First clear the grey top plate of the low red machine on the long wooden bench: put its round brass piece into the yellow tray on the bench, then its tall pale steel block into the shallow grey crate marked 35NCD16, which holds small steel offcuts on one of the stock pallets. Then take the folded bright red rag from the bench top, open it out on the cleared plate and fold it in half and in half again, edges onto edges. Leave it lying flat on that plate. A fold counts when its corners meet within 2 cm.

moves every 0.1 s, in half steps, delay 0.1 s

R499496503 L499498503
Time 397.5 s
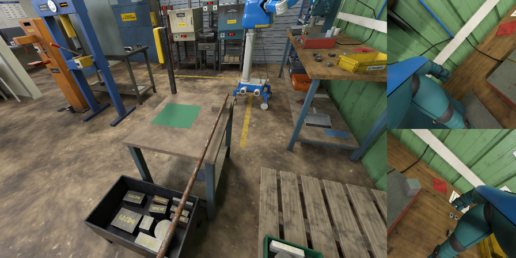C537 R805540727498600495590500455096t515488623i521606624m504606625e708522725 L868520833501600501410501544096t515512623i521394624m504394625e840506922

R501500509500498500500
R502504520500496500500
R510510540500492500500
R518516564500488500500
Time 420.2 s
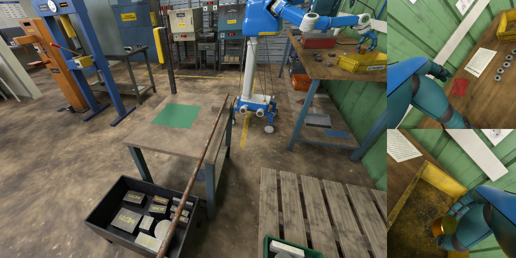C537 R812596571499600495595499469037t515520624i521572625m504572626e706543597 L844532711502600501421501561096t515512623i521394624m504394625e800512803

R499536503500498500500 L528542562500520500500
R500534500 L528540562500520500500
R500534500500498500500t499510498m501497499 L528538562500518500500
R499536503 L528538562500518500500
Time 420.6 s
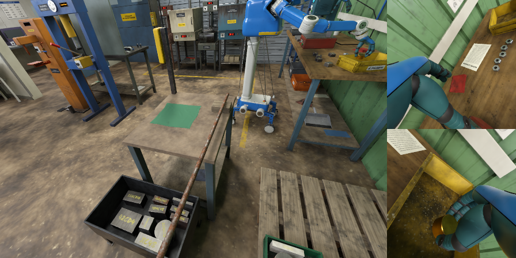C537 R812604571499600494596499471037t515520624i521572625m504572626e707546598 L850541723502600501430501571096t515512623i521394624m504394625e794515813

R498536501 L527540561500520500500e481504523
R498534501 L526540559499520498500
R498534501 L525542553499516498500
R497534502 L520550544500512500500
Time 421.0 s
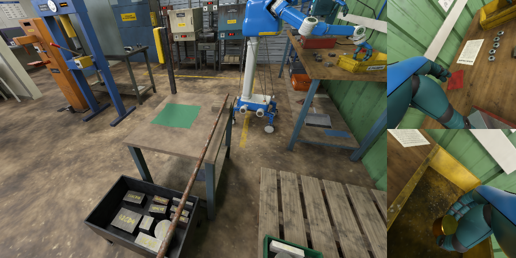C537 R813613571499600494596500471037t514520624i521571625m505572626e709549601 L857549735502600500440501580096t515512623i521394624m504394625e789515819

R497530502 L515560533500508500500
R497518499t502510499 L509568523
R497506499 L502562515
L499542510502500499500
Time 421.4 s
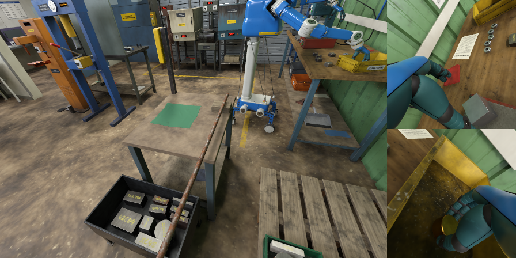C537 R813620571499600494596500471037t514520624i521571625m505572626e710552602 L860562742502600500446501584096t515512623i521394624m504394625e787520821

L499522505
hold
hold
hold
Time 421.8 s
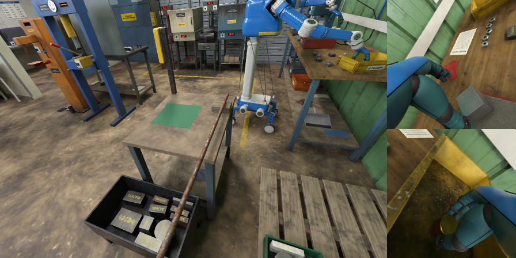C537 R813620571499600494596499471037t515520625i521571625m505572625e710552603 L861568744502600500446501584096t515512623i521394624m504394625e787522821

hold
hold
L495494499
L493492500
hold
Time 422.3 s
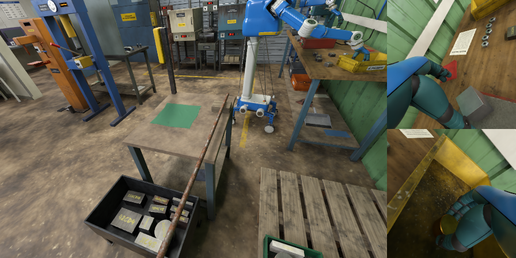C537 R813620571499600494596500471037t515520625i521571625m505572625e710552603 L861568743502600500446501584096t515512623i521394624m504394625e787522821

hold
hold
R497498499t500508498i500495499m500498499
Rt500503500i500498500m500499500
Rt500499500i500501500m500501500
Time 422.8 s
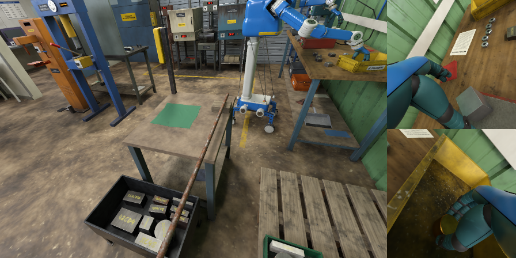C537 R813620571499600494596500471037t515520625i521571625m505572625e710552603 L860568743502600500446501584096t515512623i521394624m504394625e787522821

Rt500497500i500503500m500503500
Rt500495500i500505500m500505500
Rt500486500i500515500m500514500
Rt500489500i500512500m500512500
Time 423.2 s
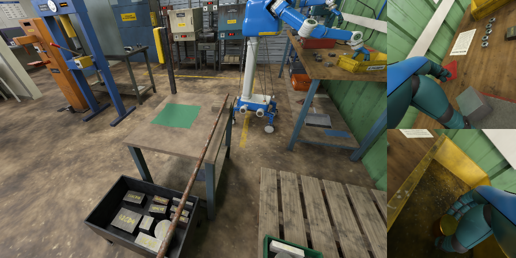C537 R813620571499600494596500471046t515515625i521576625m504576625e710552603 L860568743502600500446501584096t515512623i521394624m504394625e787522821

Rt500494500
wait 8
R497498499
hold
hold
hold
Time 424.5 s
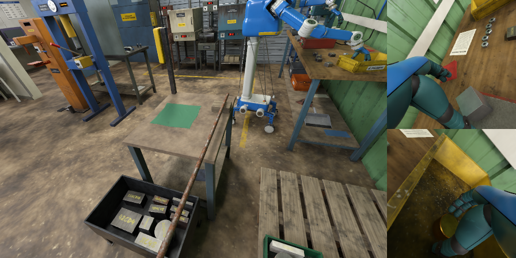C537 R813620571499600494596500471065t515506625i522587625m504587625e710552603 L860568743502600500446501584096t515512623i521394624m504394625e787522821

R497484499 L496500498t500489501i500511501m500512500
R496468500 L496504498
R496442500 L496512498t500487501i500513500m500512500
R496420500e490474483 L497516499t500496500i500501500m500501500
R497404499 L496520498t500487501i500508501m500504500
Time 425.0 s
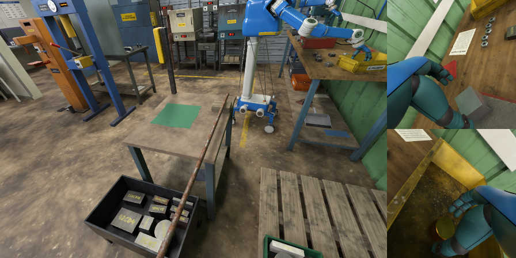C537 R813615571499600494596499471065t515506625i522587625m504587625e709550601 L860569743502600500446501584079t515500624i521407625m504406625e787523821

R496404500 L496520498t500496500i500503500m500502500
R490410506 L495522499t500487500i500511500m500506500
R479416512 L496520500t500500499i500499500m500502500
R463428520500502500500 L495520499t500505500i500497500
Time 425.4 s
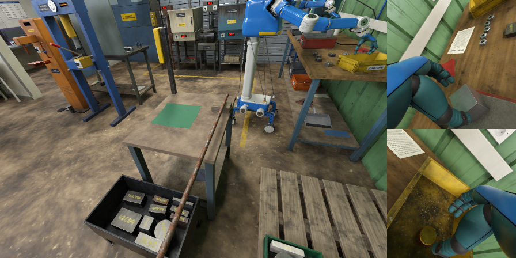C537 R812597571499600494596499471065t515506625i522587625m504587625e706543597 L860574743502600500446501584065t515491625i521413626m504409625e787525821

R449438528500506500500 L496520498t500507500
R440446536500508500500e445486479 L496522498
R433450540503508501500 L497520499
R431458544503508501500 L498520501
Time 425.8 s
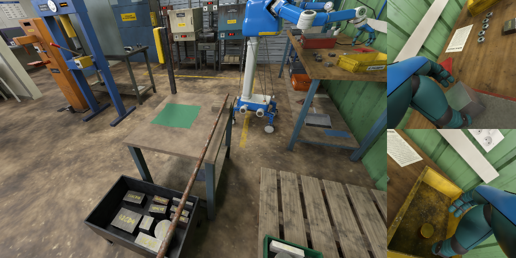C537 R803584577499600493595499468065t515506625i522587625m504587625e696538592 L860579742502600500446501584069t515495625i521411626m504410625e787527821

R431460549501508502500 L498518501
R432468553501508502500 L497516499
R431472556500506500500 L497508499
R430476559500506500500
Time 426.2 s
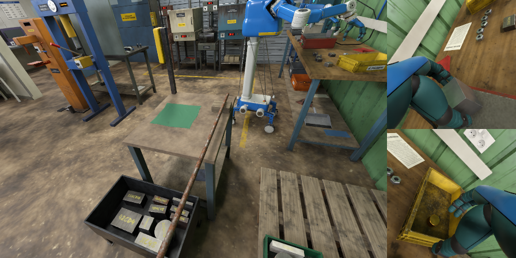C537 R789576586499600494593499463065t515506625i522587625m504587625e684533589 L860583742502600500446501584070t515495625i521411626m504410625e787529820

R430476559501506502500 L498498501
R432474558
R433476559503504501500e458480500
R433476559503506501500
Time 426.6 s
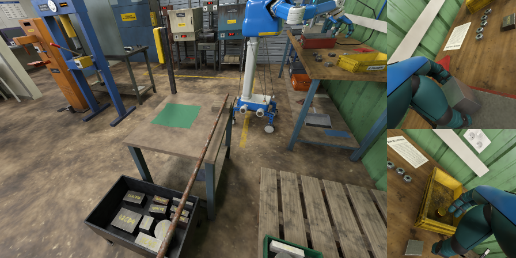C537 R775571598498600494591499459065t515506625i522587625m504587625e673528588 L860584742502600500446501584070t515495625i521411626m504410625e787530820

R435478558501506502500
R450482544
R468488529500502500500
R484494512
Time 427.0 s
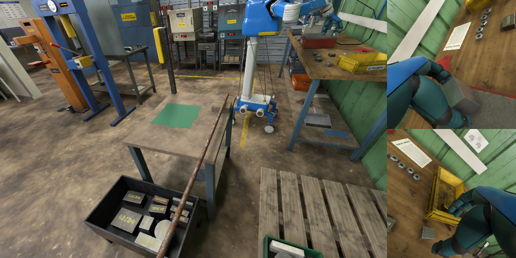C537 R763567609498600494590499456065t515506625i522587625m504587625e666523588 L860584742502600500446501584070t515495625i521411626m504410625e787530820

hold
L497498499
hold
hold
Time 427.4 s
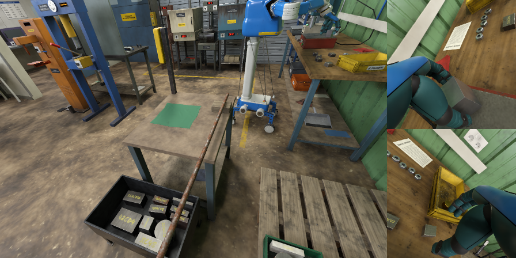C537 R761567611498600494590499456065t515506625i522587625m504587625e665522588 L860584742502600500446501584070t515495625i521411626m504410625e787530820

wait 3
L498498501
hold
hold
L498496501
hold
Lt500497500i500503500m500505500
hold
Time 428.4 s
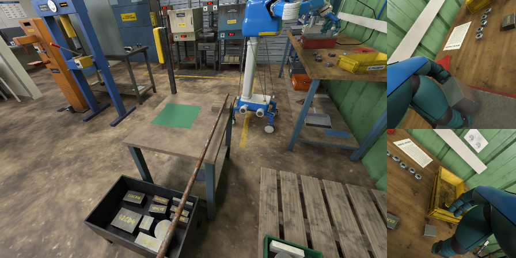C537 R761567611498600494590499456065t515506625i522587625m504587625e665522588 L860584743502600500446501584070t515495625i521411626m504410625e787530820

Li500503500m500505500
Lt500497500i500503500m500505500
Li500504500m500505500
Lt500497500m500505500
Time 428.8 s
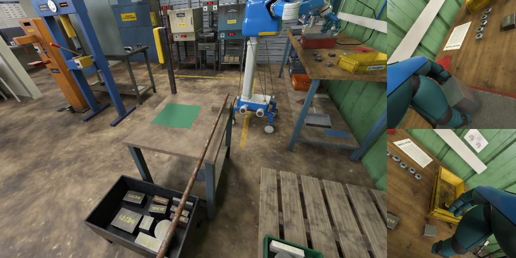C537 R761567611498600494590499456065t515506625i522587625m504587625e665522588 L860584743502600500446501584062t515492625i521414626m504417625e787530820

Lt500497500i500504500m500505500
Lt500497500i500504500m500501500
Lt500497500i500504500m500499500
Lt500496500i500505500m500499500
Li500501500
Lt500496500
Lt500496500
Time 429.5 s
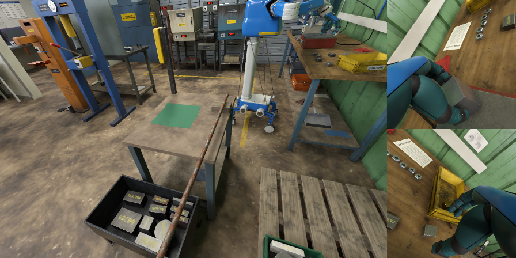C537 R761567611498600494590499456065t515506625i522587625m504587625e665522588 L860584742502600500446501584050t515485625i521420626m504419626e787530820

Lt500496500
Lt500495500
Lt500498499i500503499m500502499
Lt500494499i500506499m500503499
Lt500490498i500509499m500505499
Lt500489498
Lt500489498i500509499
hold
Lm500504499
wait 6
Lt501481496i499513498m500507499
Lt502473493i499519496m500510498
Lt502472492i499520496
Lm500510498
hold
hold
hold
L498492501
L498488501
L498478501
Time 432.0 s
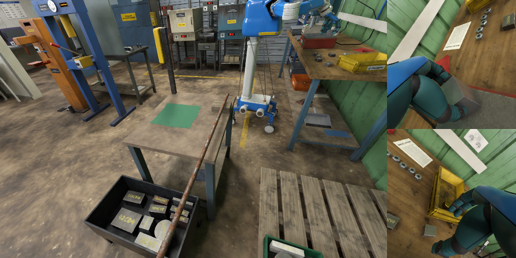C537 R761567611498600494590499456065t515506625i522587625m504587625e665522588 L860584743502600500446501584044t515480624i521422625m504421625e787530820

L498468501
L497460499
L496456498
L495448499
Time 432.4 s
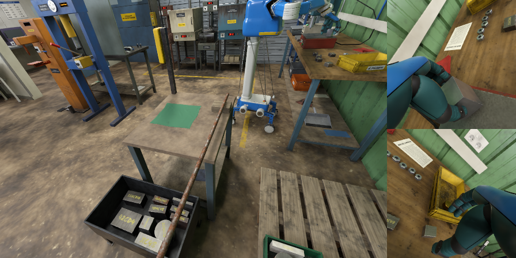C537 R762567611498600494590499456065t515506625i522587625m504587625e665522588 L861581743502600500446501584044t515481624i521422625m504421625e787528820

L493448497
L493452497
L493462497
L495468499e503488498
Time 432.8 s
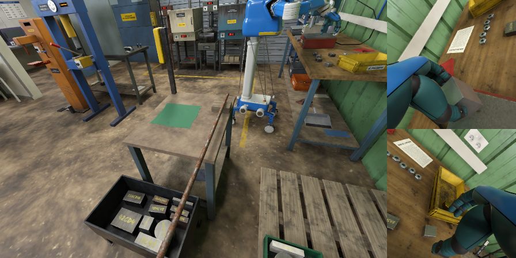C537 R762567611498600494590499456065t515506625i521587625m504587625e665522588 L861574743502600500446501584044t516481624i521422625m504421625e787526821

L493474500
L493480500
hold
hold
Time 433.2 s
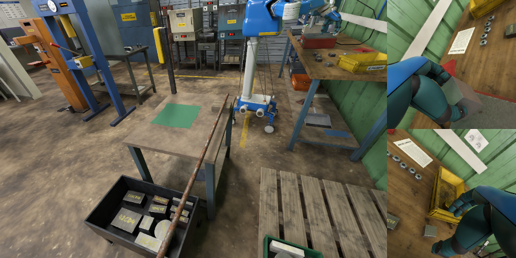C537 R762567611498600494590499456065t515506625i522587625m504587625e665522588 L861572743502600500446501584044t516481624i521422625m504421625e787524821

hold
hold
hold
L492484498
L491484496
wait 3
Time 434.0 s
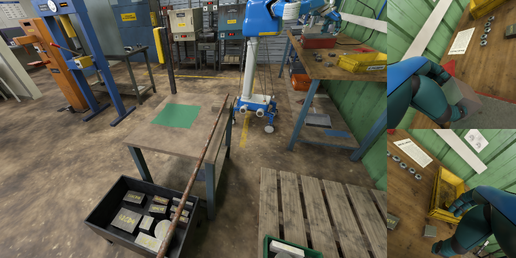C537 R762567611498600494590499456065t515506625i522587625m504587625e665522588 L860572742502600500446501584044t516481624i521422625m504421625e787524821

R493500500 L487486494500498500500
R492502502 L479486485500496500500
R490510506500498500500 L465486472499490498500
R489514509 L453486461499486498500
R487518510502498499500 L445486451499484498500
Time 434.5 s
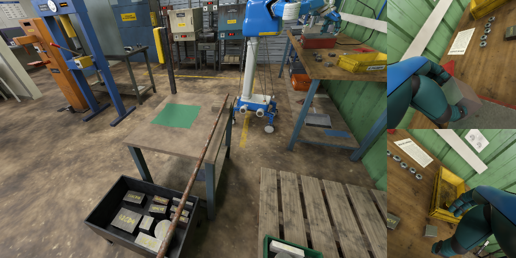C537 R762568611498600494590500456065t515506625i522587625m504587625e665523588 L858572740502600500443501582044t515481624i521422625m504421625e787523821

R487518510502498499500 L444486450500484500500
R487520510500496500500 L445486451500484500500
R490518511 L447488455500484500500
R492516510 L446488458499482498500
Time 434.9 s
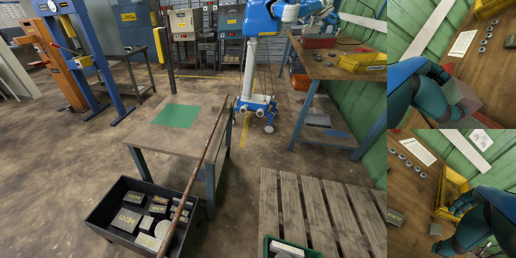C537 R760573614498600495591500458065t515506625i522587625m504587625e664525588 L847572731502600500434501575044t515481624i521422625m504421625e787523821

R492516510500498500500 L443492460500482500500
R489516509 L443496467500484500500
R489516509501496497500 L441498472500486500500
R490516511 L436502480500486500500
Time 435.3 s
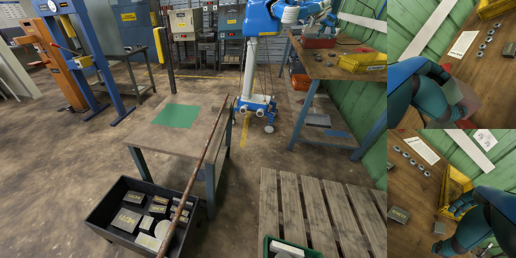C537 R760577616497600494591500459065t515506625i522587625m504587625e665527589 L838572723502600501425501566044t516481624i521422625m504421625e789525819

R488516512500498500500 L435504485499484498500
R490518511500498500500 L433508489500484500500
R492518510500498500500 L434510491500486500500
R492518510500496500500 L432510492500486500500
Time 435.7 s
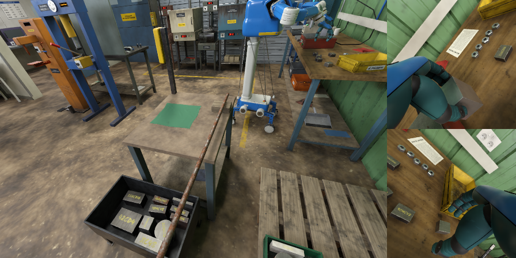C537 R759581618498600495592500461065t515506625i522587625m504587625e664530589 L826575719502600500419501558044t516481624i521422625m504421625e790529818

R490516511 L433510494500486500500
R490516511 L433510494502486499500
R491516512499498498500 L435510493502486499500
R492512510 L449506493500488500500
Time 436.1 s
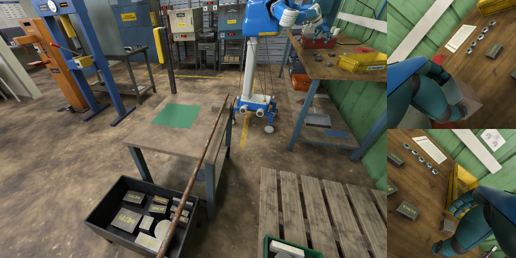C537 R758585620498600495593500462065t515506625i522587625m504587625e664532589 L813580718502600501413501549044t515481624i521422625m504421625e790535815

R493506504500498500500 L467500496500492500500
R495502503 L484494500
hold
hold
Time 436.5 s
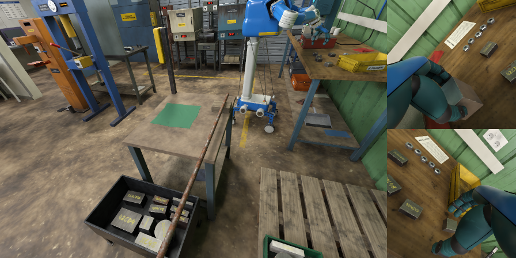C537 R758587621498600494593500464065t515506625i522587625m504587625e664534590 L806582717502600501410501544044t516481624i521422625m504421625e791540813

hold
hold
hold
hold
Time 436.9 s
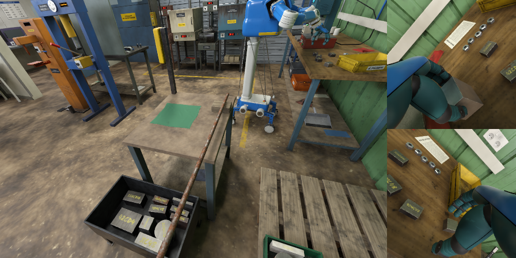C537 R758587621498600494593500464065t515506625i522587625m504587625e664534590 L806582717501600501410501544044t516481624i521422625m504421625e791540813

R494496501 L497492502t501472492m501511497
hold
hold
hold
hold
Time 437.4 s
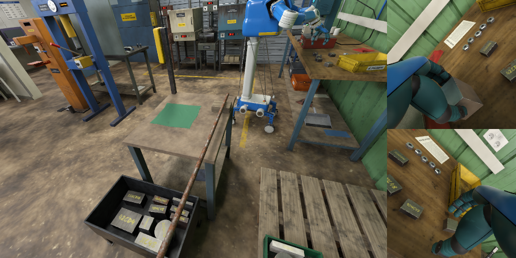C537 R757587621498600494593500464065t515506625i522587625m504587625e664534590 L806583717501600501410501544044t515481624i521422625m505421625e791540813

B498500500
B494499500
B490499501
L492486502 B486499501
B482500501
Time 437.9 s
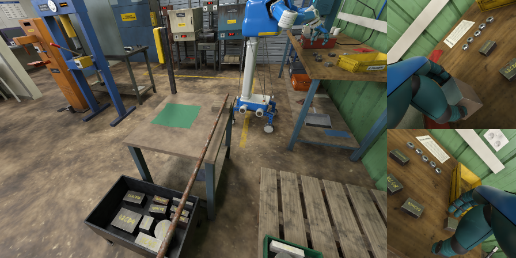C537 R756587622498600494593500464065t515506625i522587625m504587625e662534590 L805583718501600501410500544044t515481624i521422625m505421625e789540814

B478499501
B474499501
B470498502
B466499502
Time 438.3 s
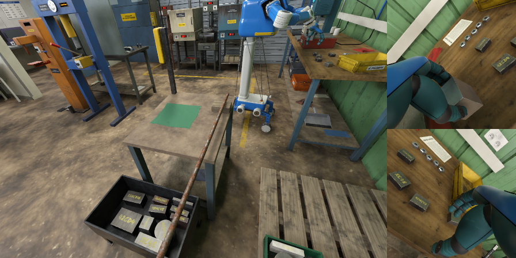C537 R748587626498600494593500464065t515506625i522587625m504587625e654533594 L796583722501600501410501544044t515481624i521422625m505421625e780539818

B463498502
B459498502
B455498503
B452498503
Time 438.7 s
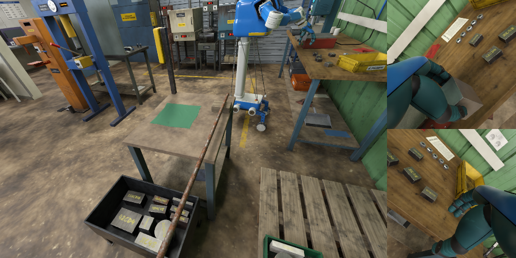C537 R735587633498600494593500465065t515506625i522587625m504587625e641533600 L782583730501600501410501543044t515481624i521422625m505421625e766539825

B448497503
B446497503
B442497503
B440497503
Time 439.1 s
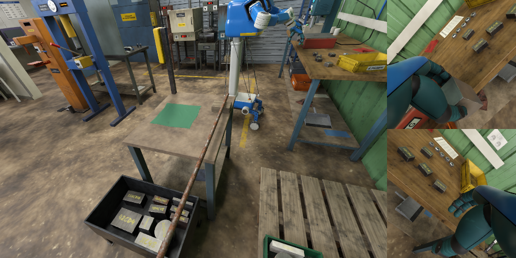C537 R716587642498600494594500465065t515506625i522587625m504587625e622533609 L763583740501600501409501542044t515481624i521422625m505421625e745540835

B438497503
B435497504
B433497504
B430496504
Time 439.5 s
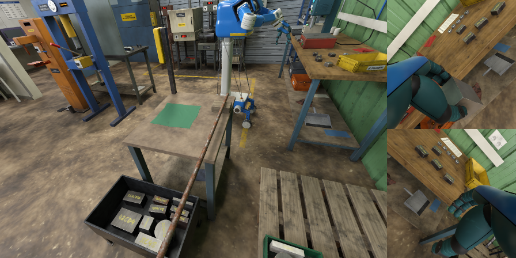C537 R693587654498600494594500466065t515506625i522587625m504587625e600534620 L739583751501600501409501542044t515481624i521422625m505421625e720540846

B428496504
B428496504
B425497504
B424497504
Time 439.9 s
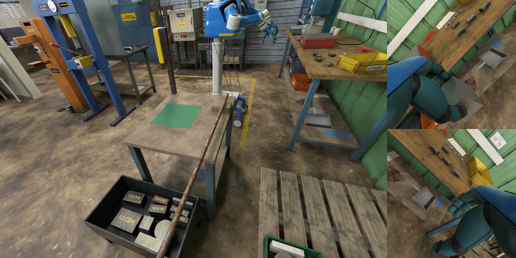C537 R666587666498600494595500467065t515506625i522587625m504587625e574534631 L711583765501600501409501540044t515481624i521422625m505421625e692540859

B425496504
B423496504
B422496504
B421496504
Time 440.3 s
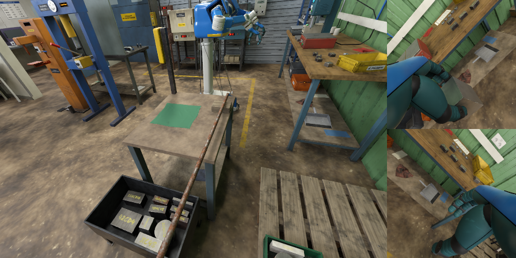C537 R638587680498600494595500469065t515506625i522587625m504587625e546534643 L682583779501600501408501539044t515481624i521422625m505421625e661540873

B421496505
B421496505
Lt503472492m499511497 B421496504
B423496504
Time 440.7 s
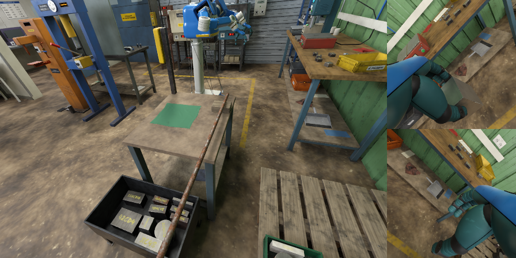C537 R608587693498600494595500470065t515506625i522587625m504587625e517534656 L651583793501600501408501538044t515481624i521422625m505421625e629540887

B422496504
B425496504
B425496504
B427497504
